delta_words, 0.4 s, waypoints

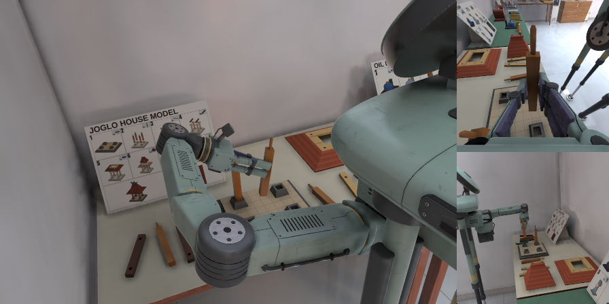R 32 541 779, 87 48 12, 13 0 -99, 19. Base. Camera 768, -5 53 85, 99 10 0

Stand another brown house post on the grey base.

R left 55 down 47 near 23 tipaway 2 ccw 10 tipright 10 close 19 B500500500
